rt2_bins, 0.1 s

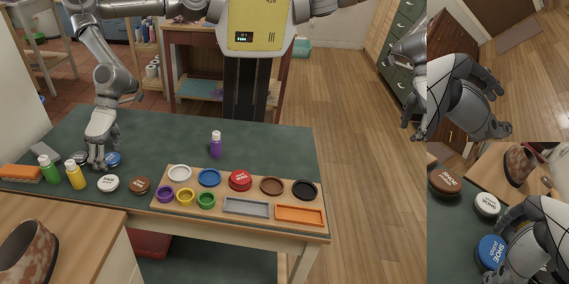R 595 -457 827, 2 -1 -100, 97 -26 2, 65, tips 12 10 134, 26 93 136, 7 91 135, -11 43 71. L 565 400 922, 0 0 -100, -100 -9 0, 42, tips 14 -21 135, 25 -80 135, 7 -80 135, -12 -81 131. Base. Camera 1193 -137 1376, -78 -2 -63, -2 100 0

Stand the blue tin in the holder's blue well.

0 128 128 128 128 128 128 106 128 132 128 128 125 128 128 126 128 128 128 128 128 128 128 128 128 128 150 128 128 128 128 128 128 128 128 128 128 128 128 128 128 128
